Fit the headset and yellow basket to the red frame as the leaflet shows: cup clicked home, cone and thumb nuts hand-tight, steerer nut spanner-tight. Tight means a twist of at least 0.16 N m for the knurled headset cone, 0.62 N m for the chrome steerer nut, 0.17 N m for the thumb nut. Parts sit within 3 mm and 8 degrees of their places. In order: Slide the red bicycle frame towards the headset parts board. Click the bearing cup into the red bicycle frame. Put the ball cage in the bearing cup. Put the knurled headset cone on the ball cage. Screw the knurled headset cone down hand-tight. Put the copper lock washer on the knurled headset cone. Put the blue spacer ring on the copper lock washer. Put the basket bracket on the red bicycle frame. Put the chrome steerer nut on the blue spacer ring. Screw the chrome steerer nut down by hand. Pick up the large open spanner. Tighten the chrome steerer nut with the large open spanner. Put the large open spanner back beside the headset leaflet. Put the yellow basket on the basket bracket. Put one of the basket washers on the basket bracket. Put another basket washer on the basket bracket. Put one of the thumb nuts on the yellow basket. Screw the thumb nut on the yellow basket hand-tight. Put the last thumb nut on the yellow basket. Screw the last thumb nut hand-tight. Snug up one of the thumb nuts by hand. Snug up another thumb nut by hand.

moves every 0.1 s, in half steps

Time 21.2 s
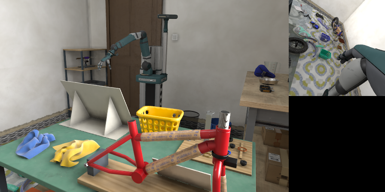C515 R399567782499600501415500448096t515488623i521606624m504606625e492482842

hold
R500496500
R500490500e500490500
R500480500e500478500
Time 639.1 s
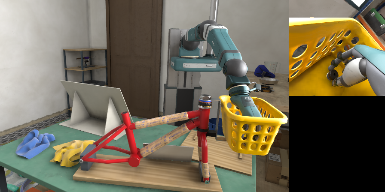C515 R580572405500600500503500400001t502534625i528556625m507544570e574484515

hold
Rt511508498i494492496
Rt512509498i494492496
Rt513510497i494492496
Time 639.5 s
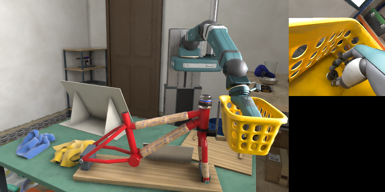C515 R580572405500600500503500400004t504532625i525559625m507544570e574484515

Rt513511496i494491496
Rt513512496i495490496
Ri496489496
hold
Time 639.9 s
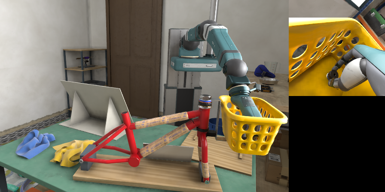C515 R580572405500600500503500400009t512528625i518562625m507544570e574484515

Rt504499500i497502500
Rt503497499i498505500
Rt501497500
Rt496498500i505502500
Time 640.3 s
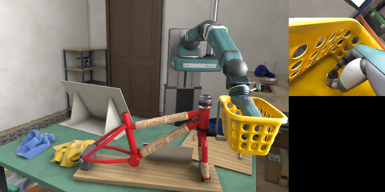C515 R580572405500600500503500400014t516526624i515566625m507544570e574484515

Rt489502500i511499500
Rt485506500i515494500
Rt487508500i511493500
Rt496509500i504491499
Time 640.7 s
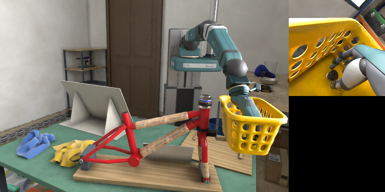C515 R580572405500600500503500400009t501529625i529562625m507544570e574484515

Rt505512499i497489498
Rt510513498i493487496
Rt512508499i494491497
hold
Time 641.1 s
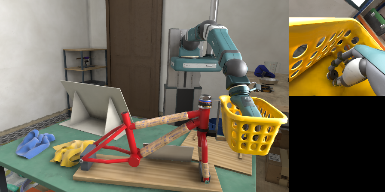C515 R580572405500600500503500400001t502534624i528557625m507544570e574484515

Rt512508498i495492496
Rt511509498i494492496
Rt512510497i494491496
R500500500t512511497i494491496
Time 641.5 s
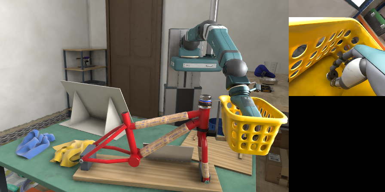C515 R580572405500600500503500400006t507531625i523560625m507544570e574484515

Rt512512496i495490496
Ri496489496
Rt509514495
Rt503500499i497501500
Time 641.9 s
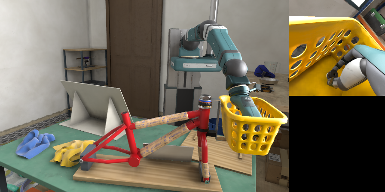C515 R580572405500600500503500400009t514529625i517562625m507544570e574484515

Rt502497500i498504500
Rt502496500i499506500
Rt498497500i502504500
Rt491500500i508501500
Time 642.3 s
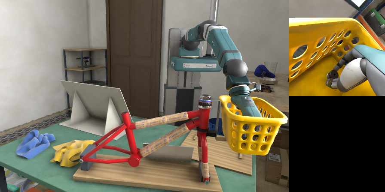C515 R580572405500600500503500400015t516525625i516567625m507544570e574484515

Rt485504500i513496500
Rt485507500i514493500
Rt492509499i508492499
Rt502511499i500490498
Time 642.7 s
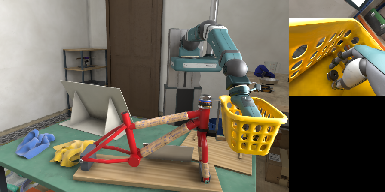C515 R580572405500600500503500400007t500530625i531561625m507544570e574484515

Rt509513499i494487497
Rt510512498i493488496
Rt511507499i495492497
Rt511507499i494492497
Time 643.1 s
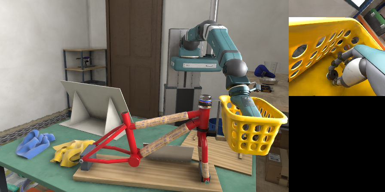C515 R580572405500600500503500400000t502535624i528556625m507544570e574484515

Rt512507499i494493497
Rt512508498i494492496
Rt512510497i494492496
Rt512511496i494491496
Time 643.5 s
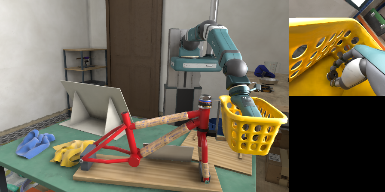C515 R580572405500600500503500400006t507531625i523559625m507544570e574484515

Rt512512496i495490496
hold
Rt509514496
Rt504498499i499503500
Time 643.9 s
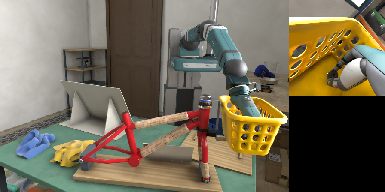C515 R580572405500600500503500400009t514529625i516561625m507544570e574484515

Rt503496499i499506500
Rt500496500
Rt493498500i505503500
Rt486502500i511498500
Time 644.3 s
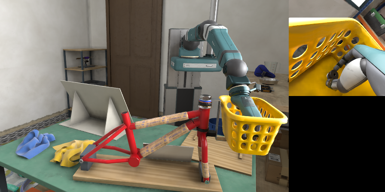C515 R580572405500600500503500400016t515525624i516567625m507544570e574484515

Rt484507500i514494500
Rt489508500i511492500
Rt498510500i503491499
Rt507512499i496488497
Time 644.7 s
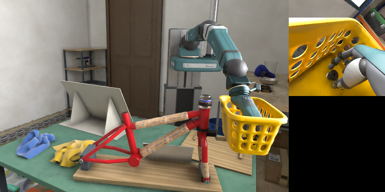C515 R580572405500600500503500400004t500532624i530559625m507544570e574484515

Rt511513498i493487496
Rt511508499i494491497
Rt511507499
Ri494492497
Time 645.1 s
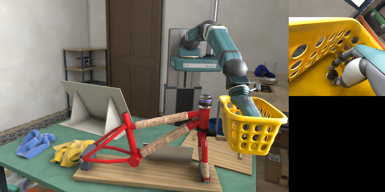C515 R580572405500600500503500400002t503534624i527557625m507544570e574484515

Rt512509498
Rt512510497i494492496
Rt513511496i494491495
Rt513512496
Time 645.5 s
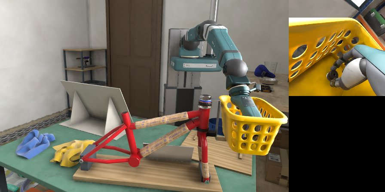C515 R580572405500600500503500400007t507530625i521560625m507544570e574484515

Rt512513496i496489496
hold
Rt505500499i498502500
Rt503497499i499504500
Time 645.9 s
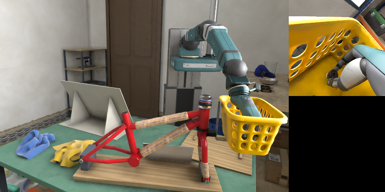C515 R580572405500600500503500400010t514528625i515563625m507544570e574484515

Rt502496500i500505500
R500500500t496498500i503503500
Rt489501500i509500500
Rt485505500i514495500
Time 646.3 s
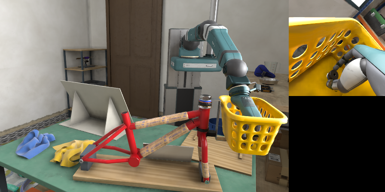C515 R580572405500600500503500400016t512525624i519567625m507544570e574484515

Rt486508500i513493500
Rt494509500i506491499
Rt503511499i498489498
Rt510513498i493487496
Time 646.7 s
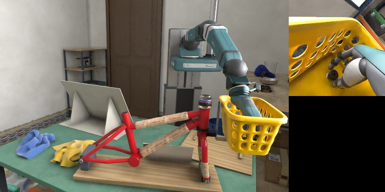C515 R580572405500600500503500400002t500534624i530557625m507544570e574484515

Rt512509499i494490497
Ri494491497
Rt511508499i494492497
Rt512509498
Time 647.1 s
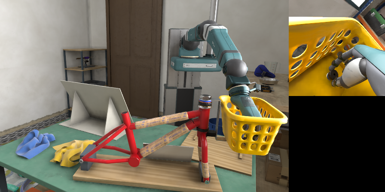C515 R580572405500600500503500400003t503533625i526558625m507544570e574484515

Rt513510497i494491495
Rt513511497i494490496
Rt512512496i494490495
Rt511513496i496489496
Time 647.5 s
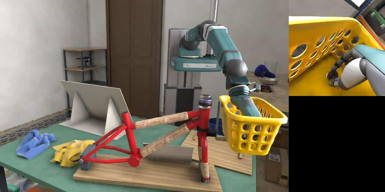C515 R580572405500600500503500400008t510529625i520561625m507544570e574484515

Ri498488496
Rt504500499i498501500
Rt502498499i498503500
Rt502496500i499505500
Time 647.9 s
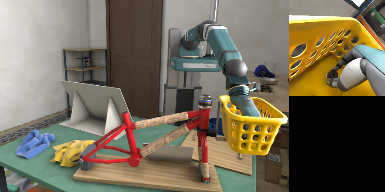C515 R580572405500600500503500400011t515527624i516564625m507544570e574484515

Rt499497500i501504500
Rt493499500i507502500
Rt486503500i512497500
Rt485507500i514493500
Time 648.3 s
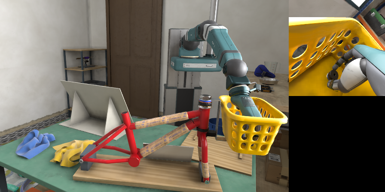C515 R580572405500600500503500400015t509525624i522566625m507544570e574484515

Rt490508500i509492500
Rt499510499i501490498
Rt507513499i494488497
Rt511513498i493487496
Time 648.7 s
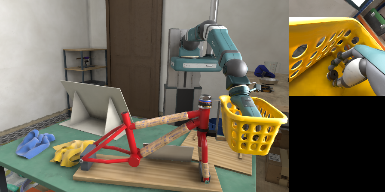C515 R580572405500600500503500400000t501535624i528556624m507544570e574484515

Rt511508499i495492497
Rt511507499i495492497
Rt512507498
Rt512508498i494492496
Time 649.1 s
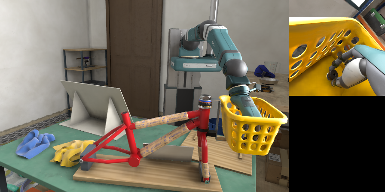C515 R580572405500600500503500400003t504533625i526557625m507544570e574484515

Rt512510497i494492496
Rt513511497i494491496
Rt512512496i495490496
hold
